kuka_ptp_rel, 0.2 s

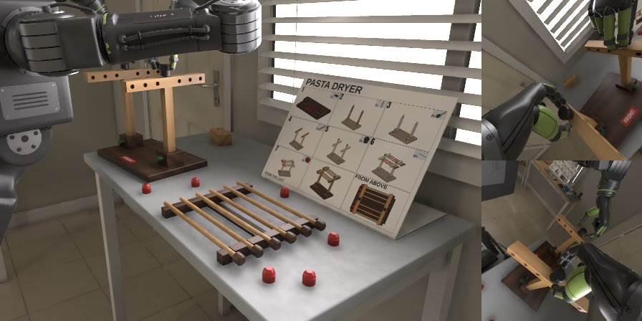R joints 97 44 -74 107 118 -75 -27, 392 -77 298, 0 0 -100, -6 100 0, 42, tips 15 18 124, 24 75 125, 6 75 125, -10 41 66, -21 40 59. L joints 120 57 -98 124 89 -68 44, 422 151 299, 0 0 -100, -89 46 1, 42, tips 15 -18 124, 24 -75 125, 6 -75 125, -10 -41 66, -22 -40 59. Torso joints 470. Base. Camera -296 -926 401, 72 61 -33, 65 -76 0

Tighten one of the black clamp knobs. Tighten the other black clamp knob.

R: PTP_REL {A1 -2.32, A2 -6.19, A3 2.06, A4 -8.93, A5 6.70, A6 -11.37, A7 -20.57}
R: SET_little({little_x -0.4, little_y -1.0, little_z 0.7})
L: PTP_REL {A1 3.60, A2 -6.27, A3 -2.93, A4 2.08, A5 -5.87, A6 -10.14, A7 27.23}
L: GRIP(42.7)
